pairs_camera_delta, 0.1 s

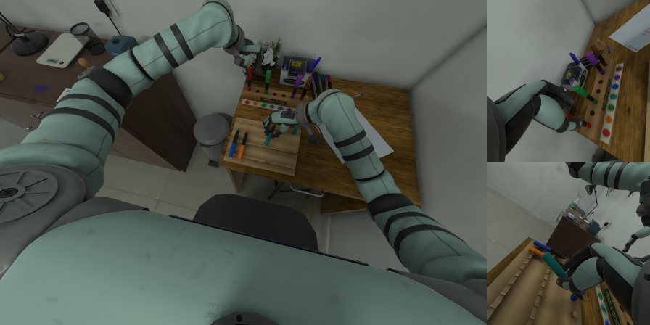R 91 -98 553, -24 44 86, -87 -49 0, 10, tips 13 26 104, 17 49 105, 3 49 104. L 26 -311 550, 5 34 94, -75 63 -19, 25, tips 12 -20 105, 20 -58 105, 5 -58 105. Base. Camera 577, -3 -35 -94

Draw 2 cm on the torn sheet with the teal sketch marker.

R: position x=+45 y=-22 z=-4 rotation rx=-7.8 ry=-1.3 rz=+9.3 grip=-10 thumb thumb_x=+1 thumb_y=+10 thumb_z=-3 index index_x=+0 index_y=-7 index_z=-3 middle middle_x=+0 middle_y=-3 middle_z=-1 | L: position x=+30 y=+38 z=-1 rotation rx=-0.5 ry=-0.2 rz=+0.1 grip=+1 thumb thumb_x=+0 thumb_y=+0 thumb_z=+0 index index_x=+0 index_y=+0 index_z=+0 middle middle_x=+0 middle_y=-1 middle_z=+0 | base forward=+0 left=+0 turn_left=+0.0
